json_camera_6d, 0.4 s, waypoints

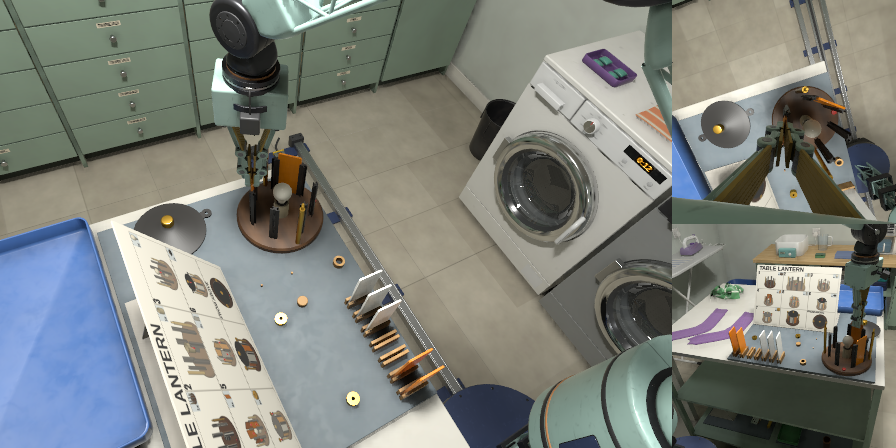R -170 -102 901, -15 56 82, 99 4 15, 2. Camera 1686, 15 -56 -82
{"arm": {"position": [-0.170, -0.102, 0.901], "rotation": [-0.055, -0.828, 0.558, 0.988, 0.037, 0.153], "gripper": 0.002}}

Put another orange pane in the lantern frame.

{"arm": {"position": [-0.169, -0.101, 0.900], "rotation": [-0.056, -0.828, 0.559, 0.988, 0.036, 0.152], "gripper": 0.017}}
